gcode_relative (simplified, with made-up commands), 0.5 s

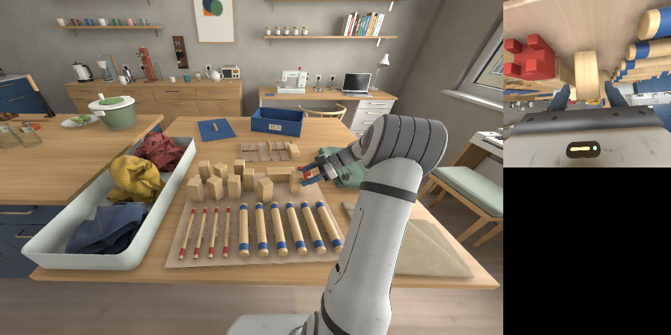R 579 -66 930, 5 80 -59, -100 6 0, 67. Base. Head 0 37. Camera 11 149 1407, 80 -1 -60, -1 -100 0

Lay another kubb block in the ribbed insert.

G91 G1 X0.3 Y8.5 Z-6.0 A0.1 B0.1 C0.1 S9.0
